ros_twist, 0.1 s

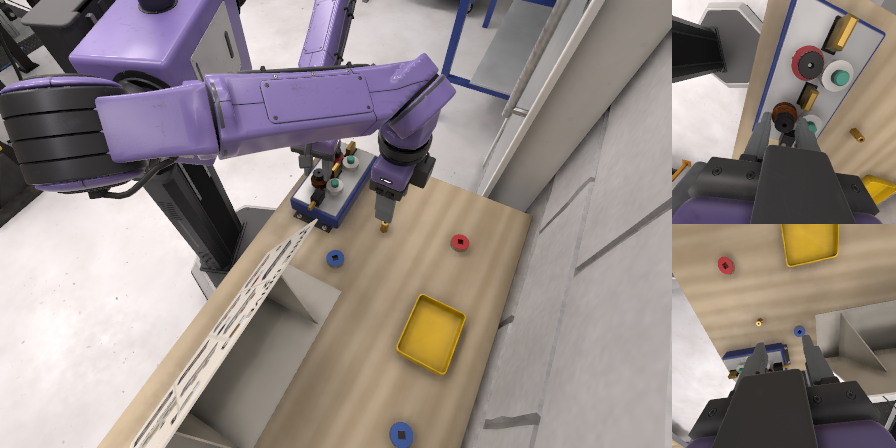R 498 -272 1064, 0 0 -100, -36 -93 0, 51. L 339 -106 918, 0 1 -100, 98 -19 0, 36. Base. Camera 461 -618 1549, -9 51 -85, 99 13 -2

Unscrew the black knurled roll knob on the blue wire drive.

right_twist: {linear: {x: 0.000, y: 0.000, z: 0.000}, angular: {x: 0.00, y: 0.00, z: 0.00}}
right_gripper: {position: 0.051}
left_twist: {linear: {x: 0.000, y: 0.000, z: 0.000}, angular: {x: 0.01, y: -0.01, z: -2.09}}
left_gripper: {position: 0.036}
cmd_vel: {linear: {x: 0.000, y: 0.000}, angular: {z: 0.00}}
